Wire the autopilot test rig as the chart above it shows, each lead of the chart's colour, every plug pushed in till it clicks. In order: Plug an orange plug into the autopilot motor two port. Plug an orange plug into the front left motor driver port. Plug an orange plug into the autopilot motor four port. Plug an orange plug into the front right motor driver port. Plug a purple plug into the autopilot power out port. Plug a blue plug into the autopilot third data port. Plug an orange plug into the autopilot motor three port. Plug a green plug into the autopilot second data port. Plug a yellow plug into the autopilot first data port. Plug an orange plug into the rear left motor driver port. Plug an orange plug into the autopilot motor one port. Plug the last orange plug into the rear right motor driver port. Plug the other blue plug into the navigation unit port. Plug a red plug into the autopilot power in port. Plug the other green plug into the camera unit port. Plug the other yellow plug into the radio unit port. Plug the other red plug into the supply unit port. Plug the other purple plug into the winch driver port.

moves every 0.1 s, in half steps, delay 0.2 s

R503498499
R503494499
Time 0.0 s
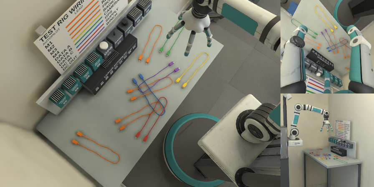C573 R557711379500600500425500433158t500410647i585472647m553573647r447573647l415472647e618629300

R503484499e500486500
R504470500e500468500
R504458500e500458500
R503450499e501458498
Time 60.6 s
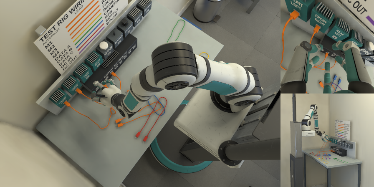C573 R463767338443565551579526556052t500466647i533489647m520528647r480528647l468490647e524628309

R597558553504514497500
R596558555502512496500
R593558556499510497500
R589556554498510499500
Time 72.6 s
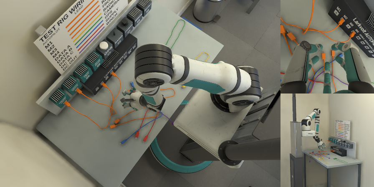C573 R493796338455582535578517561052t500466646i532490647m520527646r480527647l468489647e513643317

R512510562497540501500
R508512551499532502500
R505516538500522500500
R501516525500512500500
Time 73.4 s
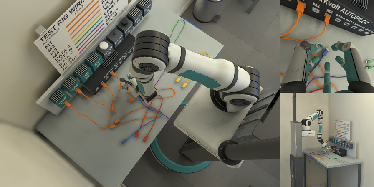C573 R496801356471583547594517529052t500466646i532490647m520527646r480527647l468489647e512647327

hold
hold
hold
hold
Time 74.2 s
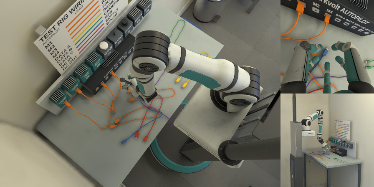C573 R496801356471583547594517529052t500466646i532490647m520527646r480527647l468489647e512647327

R505484503502504501500
R511470505502508501500
R521470513502516501500
R532480521504528500500
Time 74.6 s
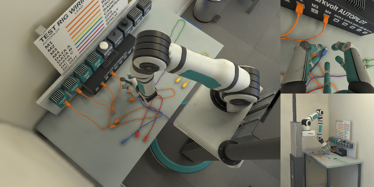C573 R497798356472583549595517526052t500466646i532490647m520527646r480527647l468489647e514644326

R544490529507538499500
R555496534509544500500
R564498541511550501500
R571500545513552500500
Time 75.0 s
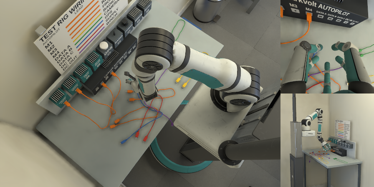C573 R506795362486580558599517501052t500466646i532490647m520527646r480527647l468489647e514643326

R575500547513552497500
R577502548513552497500
R575504547513552497500
R572504543513552497500
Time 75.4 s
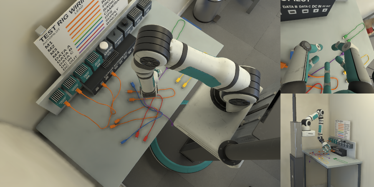C573 R522795373511575565592518464052t500466646i532490647m520527646r480527647l468489647e514647332

R565504539511550496500
R555504537511548496500
R547506530510540498500
R541510525507532499500
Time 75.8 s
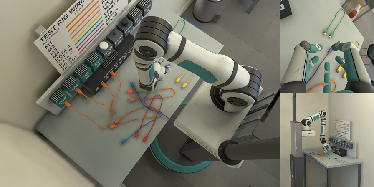C573 R537796382538569562572520434052t500466646i532490647m520527646r480527647l468489647e515652343

R534514522505522498500
R522516518504514500500
R513510509
hold
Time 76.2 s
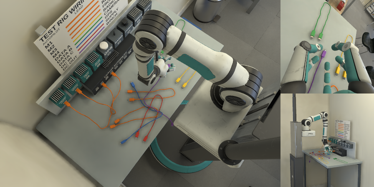C573 R544800386549566557559523422052t500466646i532490647m520527646r480527647l468489647e516656350

hold
R509508504500496500500
R516518508500492500500
R520524510500492500500
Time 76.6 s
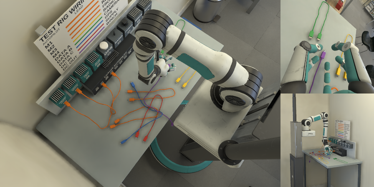C573 R545801387549566557559523423052t500466646i532490647m520527646r480527647l468489647e516658351

R520528510500492500500
R517532506500492500500
R512528504500494500500
R508520502
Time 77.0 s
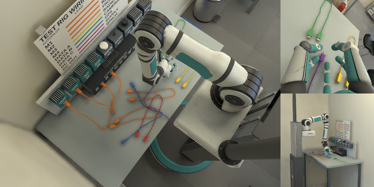C573 R549807389546566560564523427052t500466646i532490647m520527646r480527647l468489647e515664354

R504516502t500501500i498501500m499499500r501499500l502501500
R502510501t500505500i495502500m497496500r503496500l506502500
R503506499t500508500i491503500m495493500r504493500l508503500
R504506500t500511500i489503500m494491500r505491500l509504500
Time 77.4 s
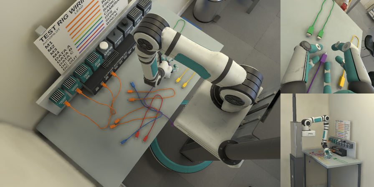C573 R549811389545565561565523427049t500467646i530490647m519526646r482526646l471490647e514668355

R504506502t500511500i495502500m493491500r505491500l505502500
R504504502t500505500i494502500m497496500r502496500l505502500
R502504501t500504500i496501500m497496500r498501500l499501500
Rt500503497i492503496m497495496r503494496l507504496
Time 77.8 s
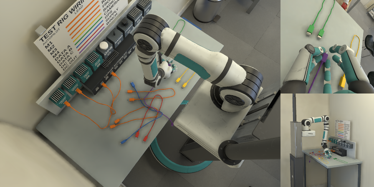C573 R549812389545566561565523427027t500479647i522493647m513517647r488519647l479491647e514669355

Rt500509495i485505491m492489492r507487492l514507492
Rt500511493i482506488m490486489r510483490l518509489
Rt500511494i483505489m490486490r510481488l519510488
Rt500509494i488504491m492489491r507481488l517512487
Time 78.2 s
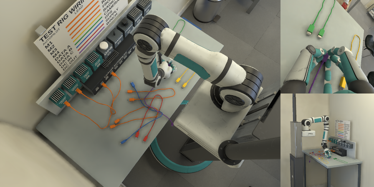C573 R549813389545566561565523427012t500486642i509497641m506509641r494516643l487490643e514670355

Rt500502499i496502498m497495497r502488494l509510494
R503490499t500501500i499501499m498497498r500490496l507509495
R502482501t500505497i493503495m495492494r504485491l513511491
R501472503499496502500
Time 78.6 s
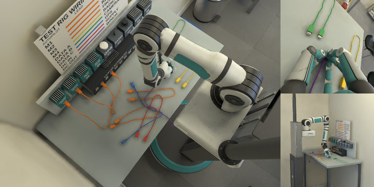C573 R549812389545565561565523427010t500487642i508497640m506509640r495515643l487490643e514669355

R498464504499492502500t500505497i494503496m496494495r503486492l511511492
R487458509500482500500t500511492i485506488m490485487r509478484l520514483
R479458514498470499500t500514490i482507485m488483484r511476481l523516480
R471462517498458499500
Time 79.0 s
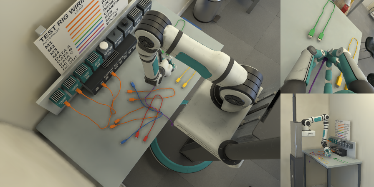C573 R547805390540566564570523432009t500488641i507497639m506508640r496515643l488489643e516662354

R466468519498450499500t500512492i484506487
R463474520501448498500
R462474521503446499500
R455468522502444501500
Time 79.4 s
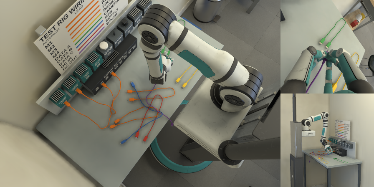C573 R539797395516566573590521461008t500489640i505498638m506508640r497514642l489489642e519655355

R447460525501442503500
R442452527500442504500
R440450526497444505500
R448472528500444504500
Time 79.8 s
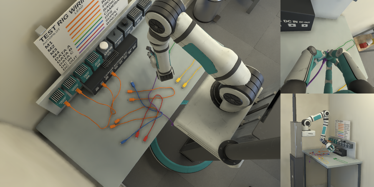C573 R526789400483566573597522502008t500489640i505498638m506508640r497514642l489489642e527647361

R459506529503442504500
R470548525507444504500
R478578518508450506500
R478582513507460508500
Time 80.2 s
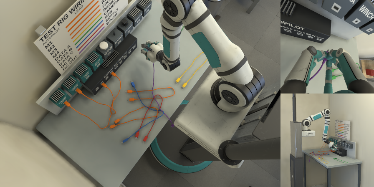C573 R515790405453564561588523542007t500489640i505498638m506508640r497514642l489489642e537649374

R475568514505472507500
R474542516504484506500
R476518517
R486504511500498500500
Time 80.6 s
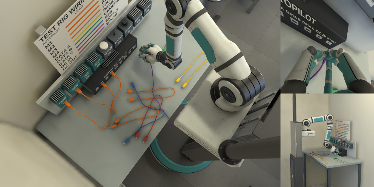C573 R508804408438559552575525562007t500489640i505498638m506508640r497514642l489489642e541667385

R496500504
hold
hold
hold
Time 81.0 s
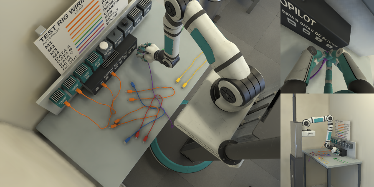C573 R506805410437559551574525562007t500489640i505498638m506508640r497514642l489489642e541667385

R500498500
R495500502501500503500
R489500504
R491500504
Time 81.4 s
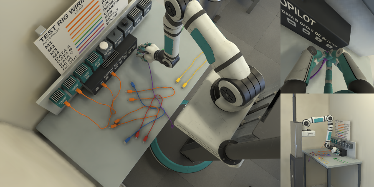C573 R506805410437558551574525562007t500489640i505498638m506508640r497514642l489489642e540668384

R496498504
R496498504
R492498507
R491498509
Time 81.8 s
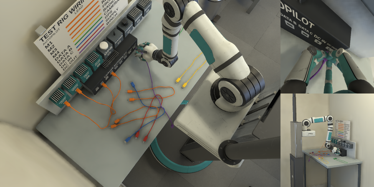C573 R504805411437558551574525562007t500489640i505498638m506508640r497514642l489489642e540668384

R489498508i485505488
R492498507
Rm488483485
R495498506
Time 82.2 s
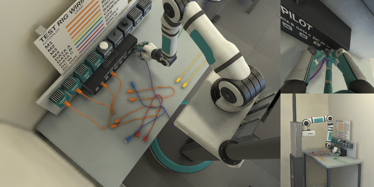C573 R502806412437558551574525562007t500489640i504498638m506508640r497514642l489489642e539668384

hold
hold
R488496510499500497500
R482494513496500494500
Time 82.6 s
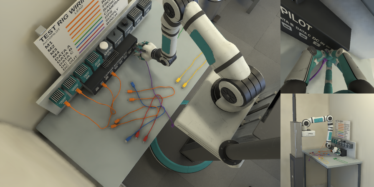C573 R502806412437558551574525562007t500489640i504498638m506508640r497514642l489489642e539667384

R479494516496500494500
R479496516497500496500
R485496512
hold
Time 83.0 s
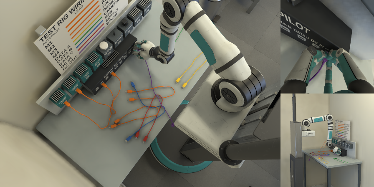C573 R501805413441563549576524561007t500490640i504498638m506508640r497514642l489489642e539664382

hold
hold
hold
R496498504t500509494i488504491m490485488r509481485l520512484
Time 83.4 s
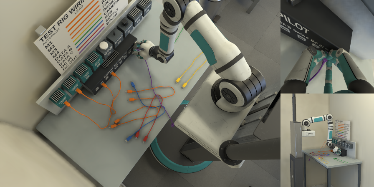C573 R501805413441564549576524561007t500490640i504499638m506508640r497514642l488489642e538664382

R503498499t500498500i502500500m498497497r502492495l507507494
R506498496t500485505i518494507m508511504r491506503l491500502
R506498496t500481506i523493508m511516506r487512505l484498504
R511498492i521494508r486512505l483499505
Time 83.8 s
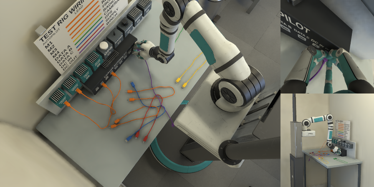C573 R501805413440563550576524561012t500486642i508497639m508510641r497515642l487489642e539664382

R511496492t500492502i521494507r487510504l485502504
R513496491i518495505r494502501l494502501
R517496488t500499500i516495503
R522492482t500499500i511496501m501501500
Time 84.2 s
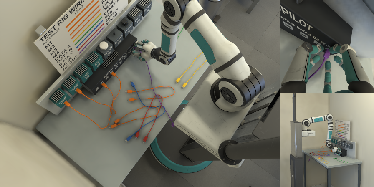C573 R504805411440563550576524561045t500470646i528491647m517524646r481527647l470490647e539664383

R529490479i501500500r501499500
R534484472i494502499
R535478466498502499500t500497500i495502499m502503500r499502500l498499500
R528474449496508496500l497499500
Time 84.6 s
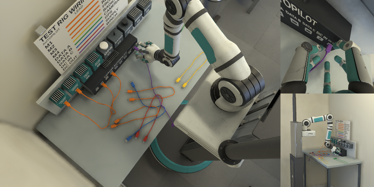C573 R509803406440563550576524561045t500469646i535489647m518524646r482525647l471490646e541662384

R514474431494516490500t500497500
R494480419491520487500
R476488414489522486500
R466492407488524487500
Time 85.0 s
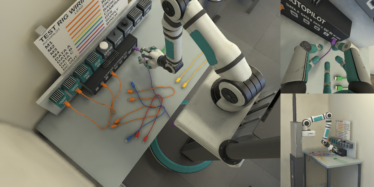C573 R512798393449569552583522552051t500466646i532490647m520527646r480527647l468489647e532655372

R462494402487522491500
R462496402488522492500
R463498405490522493500
R464500415489522495500
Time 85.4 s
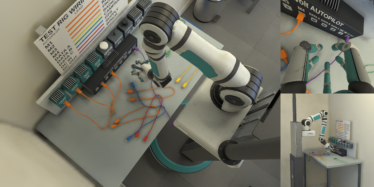C573 R504797372464577553592519535052t500466646i532490647m520527646r480527647l468489647e516648343

R471502434489522495500
R477508457491518496500
R483516480495510497500
R489516495496506498500
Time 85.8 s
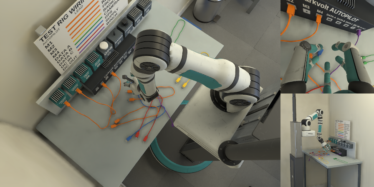C573 R498799357475582552597517519052t500466646i532490647m520527646r480527647l468489647e513645325

hold
hold
hold
hold
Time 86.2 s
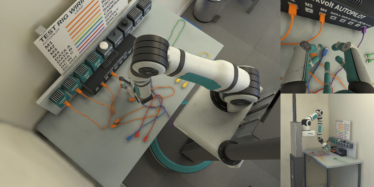C573 R496801356477583551597517516052t500466646i532490647m520527646r480527647l468489647e512647324

R499506515494496499500t500501500i498500500m499499500r501498500l501501500
R494516530491492496500t500502499i497501499m498498499r502497499l503501499
R492524538489492495500t500507498i490503496m494492497r507491496l510503497
R492528538489492495500t500502500i499500500m499499500r501499500l502500500
